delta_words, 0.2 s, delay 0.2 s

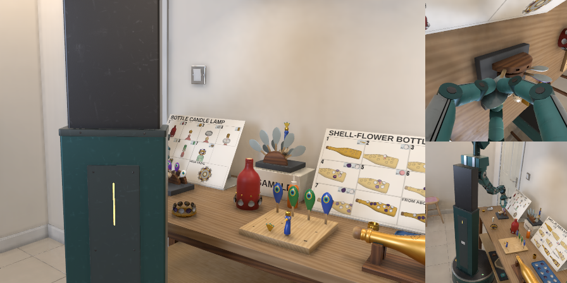R -202 337 1529, 45 77 -46, 15 -57 -80, 8, tips 0 -10 151, 9 5 150, -15 8 154. Base. Camera 424, 0 16 99, 100 -2 0

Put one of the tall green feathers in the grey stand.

R right 1 down 1 near 1 open 16t500488500i510506501m494504499 B500500500
